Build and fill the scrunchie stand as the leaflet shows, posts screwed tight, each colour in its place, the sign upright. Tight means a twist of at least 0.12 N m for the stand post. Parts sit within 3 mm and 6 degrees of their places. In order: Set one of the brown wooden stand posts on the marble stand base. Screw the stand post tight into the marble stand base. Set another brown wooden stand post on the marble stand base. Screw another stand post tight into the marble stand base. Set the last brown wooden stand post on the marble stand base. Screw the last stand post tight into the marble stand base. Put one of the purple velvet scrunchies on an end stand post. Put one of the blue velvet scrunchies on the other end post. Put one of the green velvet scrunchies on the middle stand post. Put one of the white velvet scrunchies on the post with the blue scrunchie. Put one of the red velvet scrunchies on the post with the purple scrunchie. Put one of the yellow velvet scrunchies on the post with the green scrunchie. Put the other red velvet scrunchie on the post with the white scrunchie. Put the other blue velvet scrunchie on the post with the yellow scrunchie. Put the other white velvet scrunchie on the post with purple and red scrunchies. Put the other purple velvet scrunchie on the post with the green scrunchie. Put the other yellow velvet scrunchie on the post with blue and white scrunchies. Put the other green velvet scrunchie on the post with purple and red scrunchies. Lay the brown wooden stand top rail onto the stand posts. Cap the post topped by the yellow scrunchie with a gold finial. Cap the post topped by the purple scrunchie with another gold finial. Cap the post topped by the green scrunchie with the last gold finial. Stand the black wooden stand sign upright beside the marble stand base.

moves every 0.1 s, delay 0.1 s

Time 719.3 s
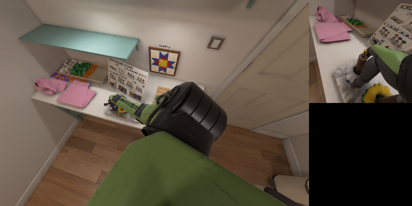C560 R407696358466593486463500593083t516495625i524593625m506593625r490543556e487622302 E442560

Rt500495499i500510500m500512500r500499502
Rt500495499i500508500m500511500r500499505
Rt500496499i500507499r500499506
Rr500499505
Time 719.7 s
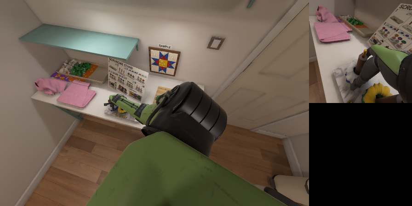C560 R407696358466593486463500593096t515490624i524604625m507605626r490542559e487622302 E442560

Rt500498499r500499505
Rr500499504
hold
hold
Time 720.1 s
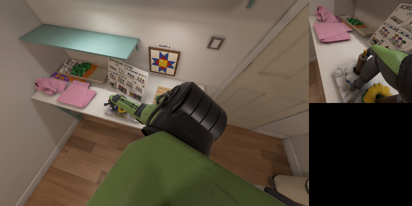C560 R407696358466593486463500593096t516488623i524605625m507606625r490541565e487622302 E442560

hold
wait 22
R500496500
R500490500
R500483501501500500500
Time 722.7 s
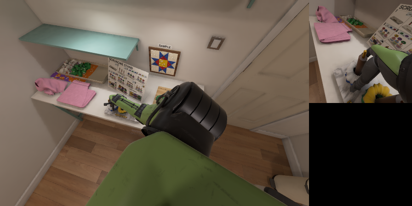C560 R407694358466593487463500593096t515488623i524605625m507606625r490540566e488622301 E442560

R501479502
R504477505502500500500
R507476510503501500500
R512476516504502500500
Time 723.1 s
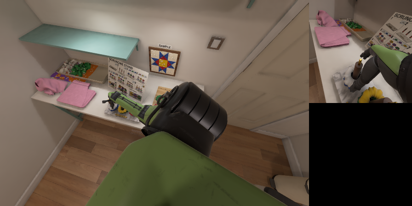C560 R409684360466593490463497593096t515488623i524605625m507606625r490540566e493624301 E442560

R516476520505503500500
R521477522506503501500
R525480521506503501500
R528484518507502501500
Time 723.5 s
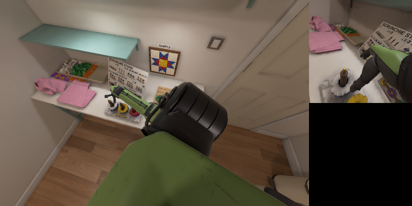C560 R417675369465594498467489594096t515488623i524605625m507606625r490540566e503625304 E442560

R528488515507501501500
R528492511507500500500
R529495506506499499500
R532499501507497498500
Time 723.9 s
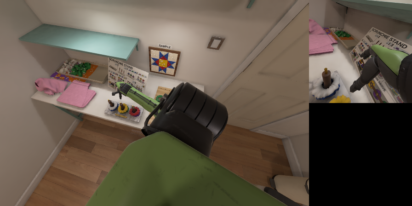C560 R429671375465593507467480592096t515488623i524605625m507606625r490540566e515626306 E442560

R536502496507496498500
R540503491507495498500
R543504486506493497500
R543507481505492496500
